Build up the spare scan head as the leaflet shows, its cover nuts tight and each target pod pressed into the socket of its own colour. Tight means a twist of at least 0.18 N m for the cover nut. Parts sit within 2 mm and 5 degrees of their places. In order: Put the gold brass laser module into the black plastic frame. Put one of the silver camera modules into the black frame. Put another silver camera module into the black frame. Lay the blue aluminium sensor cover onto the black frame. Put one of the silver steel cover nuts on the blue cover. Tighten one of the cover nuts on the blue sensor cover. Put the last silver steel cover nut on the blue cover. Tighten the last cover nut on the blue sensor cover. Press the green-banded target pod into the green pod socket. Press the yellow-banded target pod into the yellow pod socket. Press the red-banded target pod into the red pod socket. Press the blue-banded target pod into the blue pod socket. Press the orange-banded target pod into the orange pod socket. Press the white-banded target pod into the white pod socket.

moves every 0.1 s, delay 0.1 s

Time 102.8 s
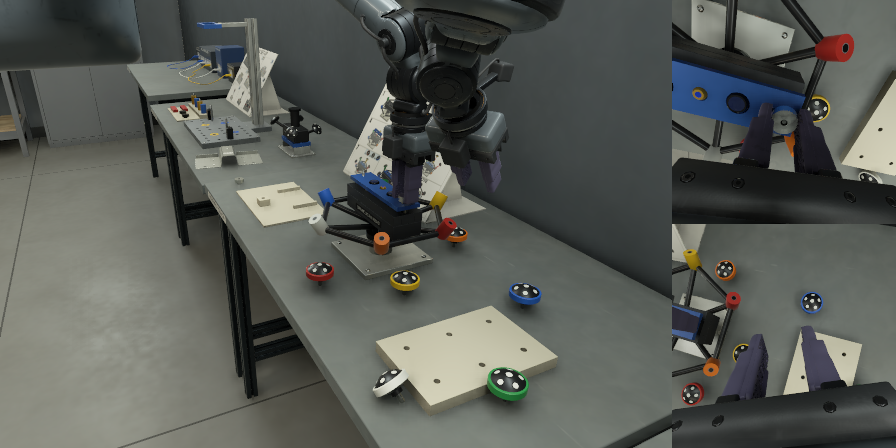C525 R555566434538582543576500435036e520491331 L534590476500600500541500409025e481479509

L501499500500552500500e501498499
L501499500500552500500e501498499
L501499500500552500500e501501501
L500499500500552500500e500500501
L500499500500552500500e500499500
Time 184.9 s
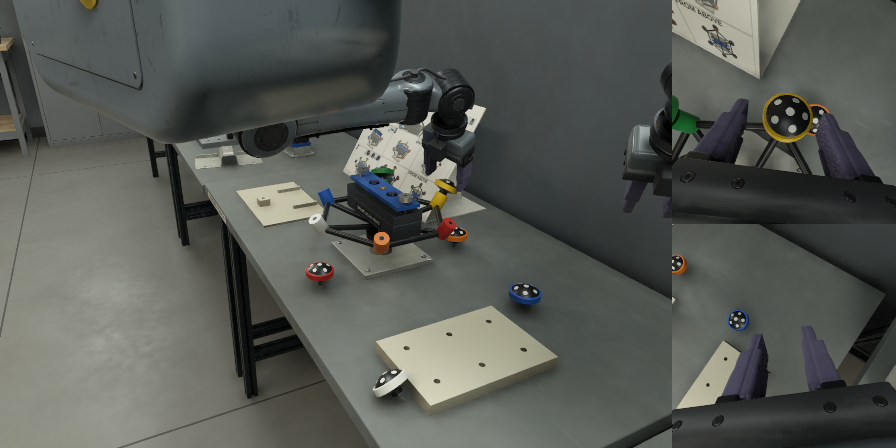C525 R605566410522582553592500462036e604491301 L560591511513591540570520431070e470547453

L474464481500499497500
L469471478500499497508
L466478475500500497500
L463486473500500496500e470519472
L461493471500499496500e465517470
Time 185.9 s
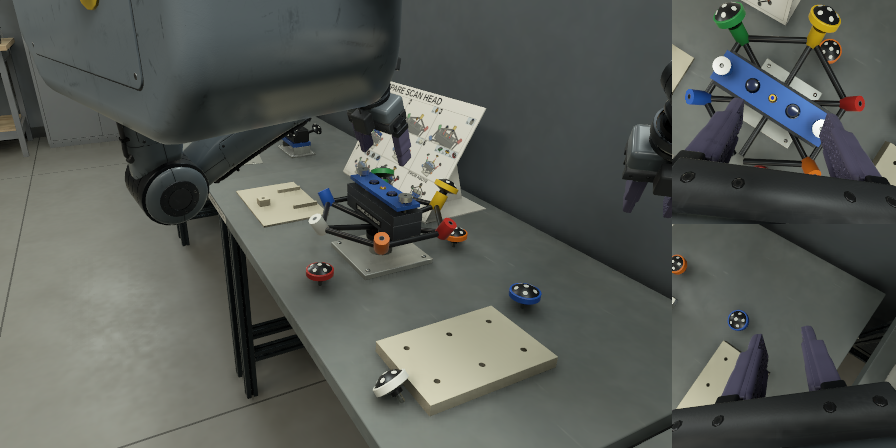C525 R605566410522582553592500462036e604491301 L523571485526588540574509433078e438563424

L463509472500500495500
L464517474500500496500
L467526476500499497500
L473532481500499497500
L479536485500500497500e434464537
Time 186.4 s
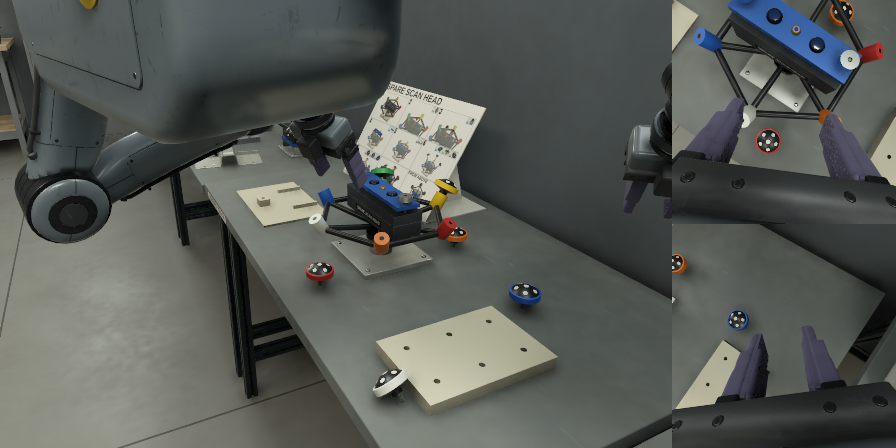C525 R605566409522582553592500462036e604491301 L503579470532586541575503434078e409558407

L484540487e447460555
L487543489500500498500e468467549
L489541492
L491534493
L494523495
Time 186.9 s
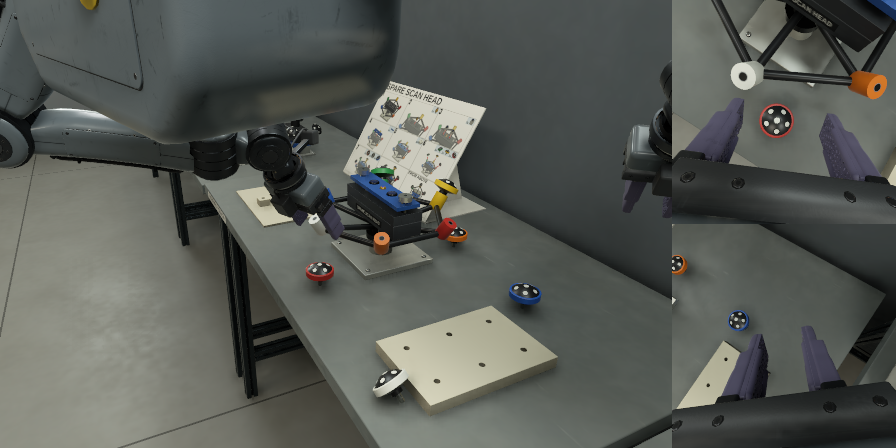C525 R605566410522582553592500462036e604491301 L493600464536584541575500434078e385541429

L497511498
hold
hold
L503512503500500499500
L505525506
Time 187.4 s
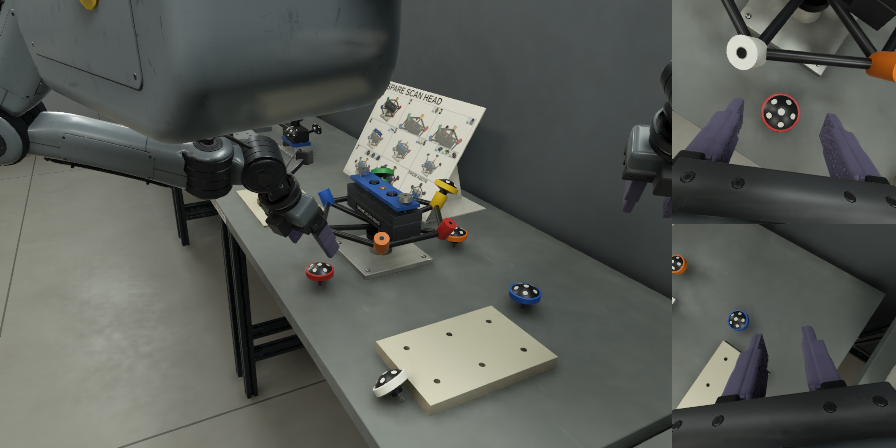C525 R605566410522582553592500462036e604491301 L492607463536584541575500434078e385541429

L506529506
L506528507e512511496
L505524505e511510495
L503517503
L501509502
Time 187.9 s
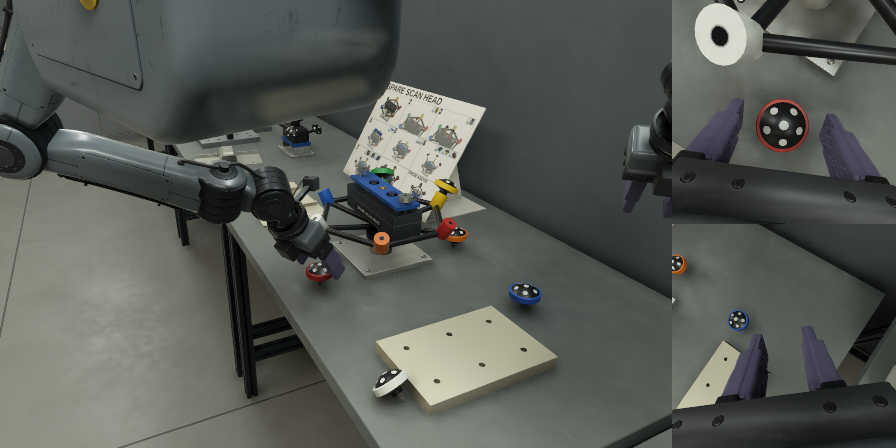C525 R605566410522582553592500462036e604491301 L495621466536584541575499434078e391546427

hold
hold
L500499500500500500460
L500500500500500500460
L500500500500500500460
hold
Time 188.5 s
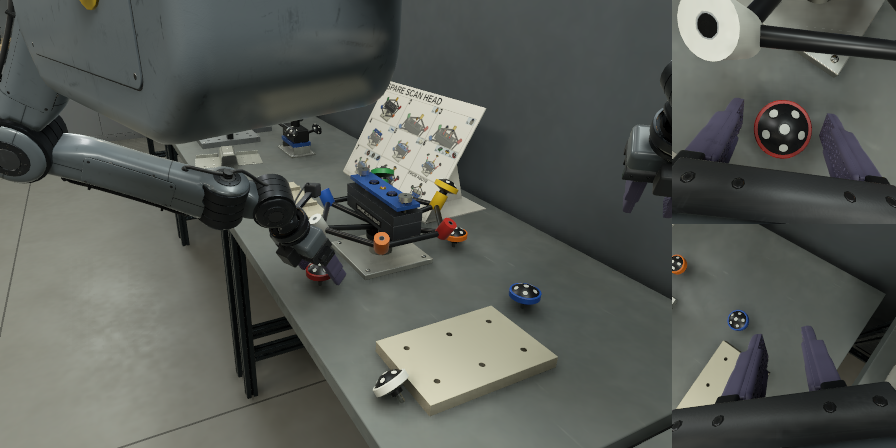C525 R605566410522582553592500462036e604491301 L495623466536584541575499434078e392547427

L500500500500500500460
L500500500501500500460
L500500500501500500490
L500500500500500500490
L500498500499500500490
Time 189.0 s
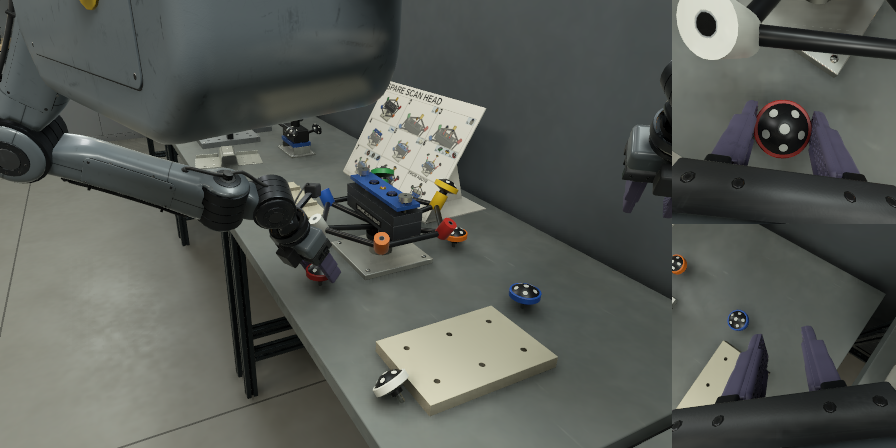C525 R605566410522582553592500462036e604491301 L495623466536583541575500434052e392547427

L499489499
L498480498500500500500
L496476497
L496478496
L498487497e495496498
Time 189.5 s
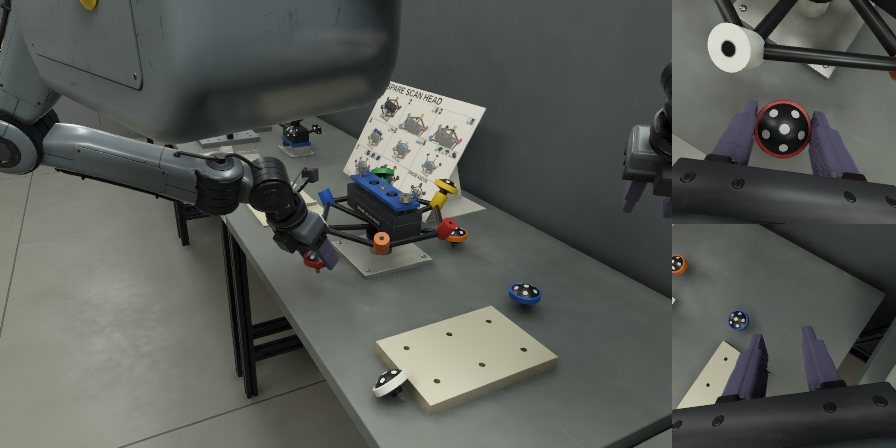C525 R605566410522582553592500462036e604491301 L494614465536584541575500434052e389544429

L500496499
hold
hold
hold
hold
L503488500501501501500
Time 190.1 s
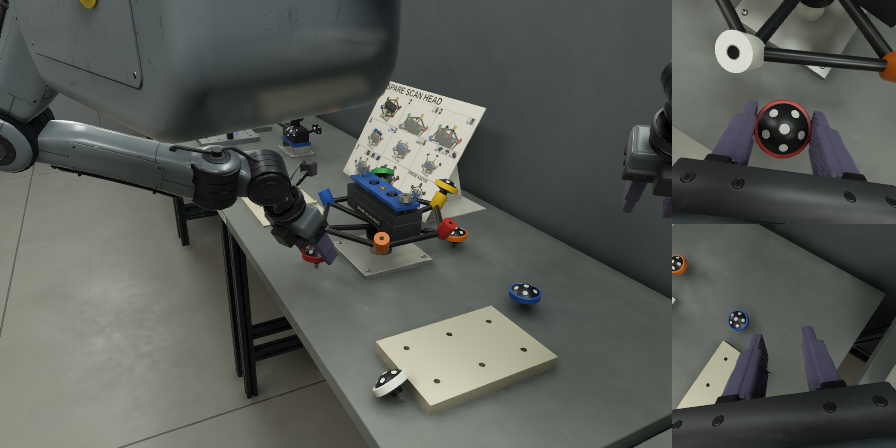C525 R605566410522582553592500462036e604491301 L494612465536584541575500434052e387543428

L507474501
L512462502501501502500
L516456502501503503500
L522457502501504505500
L529461502502505506500
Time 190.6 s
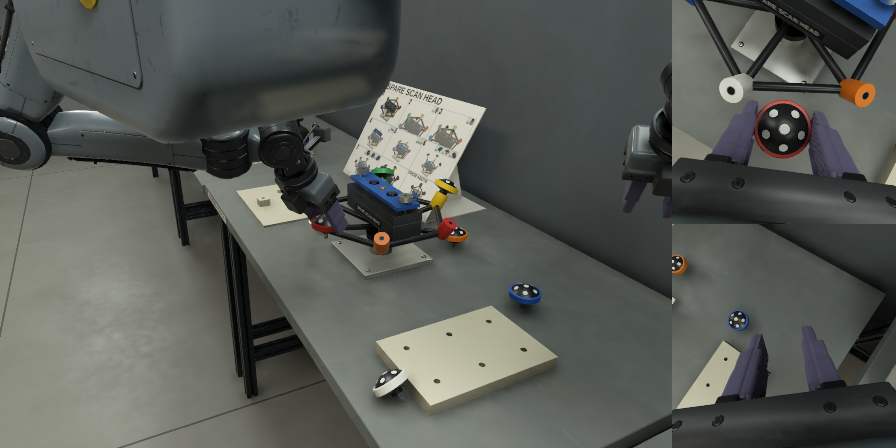C525 R605566410522582553592500462036e604491301 L499595465535584541572504431052e390544432

L538467503503506507500
L544476504504507508500e556521525
L547486504504508509500e561517525
L548493504503508510500e562513518
L550497503503508510500e563508514
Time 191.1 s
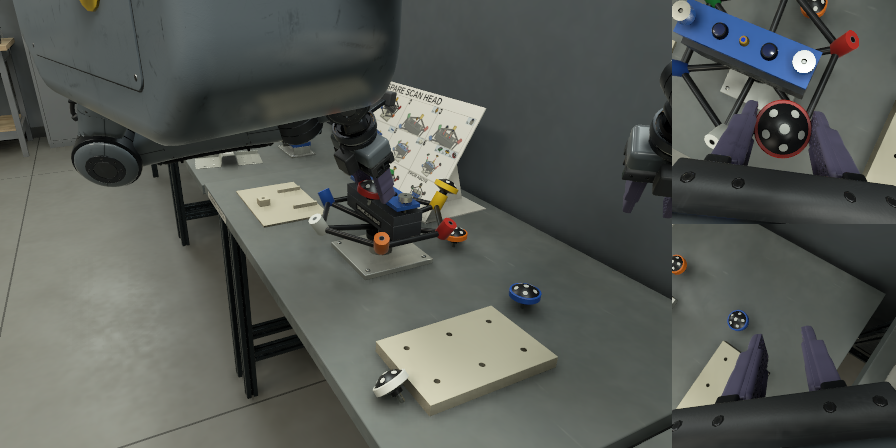C525 R605566410522582553592500462036e604491301 L522581467527586543561519423052e415554442

L551499504504509510500e561503512
L550499505504509510500
L549501504504508509500
L547507503504508509500
L543513504503508508500
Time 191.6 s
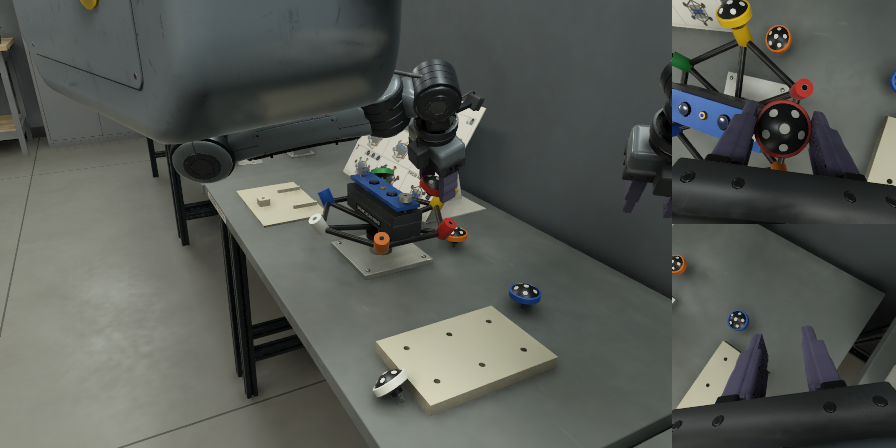C525 R605566410522582553592500462036e604491301 L550582469517587547543536417052e449555448

L533519504502506506500
L520523504502504504500
L506523504501502502500
L496520505
L495512504
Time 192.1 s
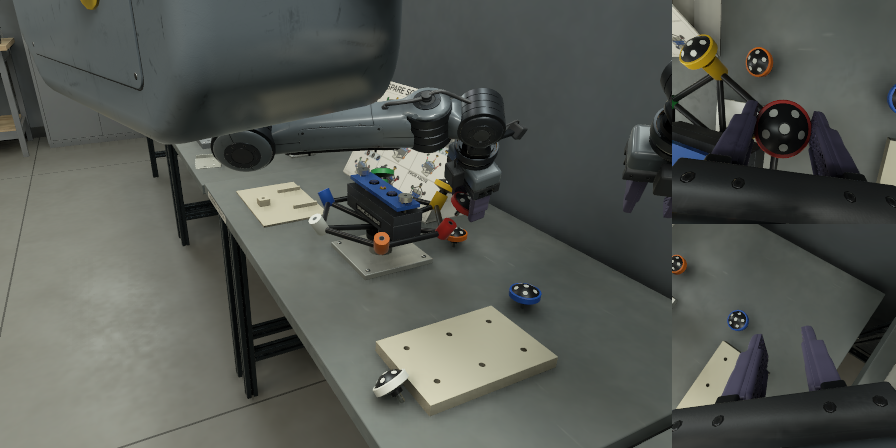C525 R605566410522582553592500462036e604491301 L562592471512586549533543416052e465551449

hold
hold
hold
L498503500
L498506501
